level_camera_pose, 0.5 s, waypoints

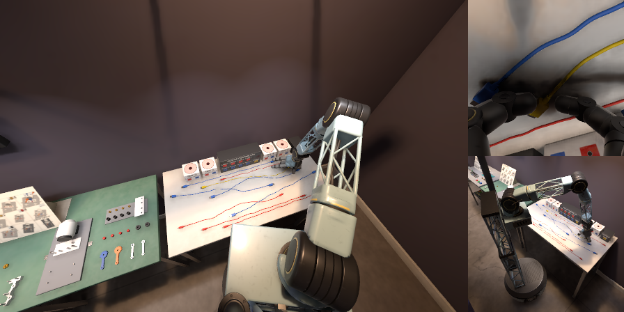R 436 1084 712, 3 97 24, -97 -3 23, 21, tips 0 -23 158, 30 124 158, 0 21 160, -30 125 157. Base. Head 6 53. Camera 1992, 0 80 61, 100 0 0
R609771428503597524403497523021t500500500i500500500m500500500r500500500 B500500500 E500500

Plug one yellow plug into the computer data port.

R609771429503597524403497523019t500502500i500502499m500498500
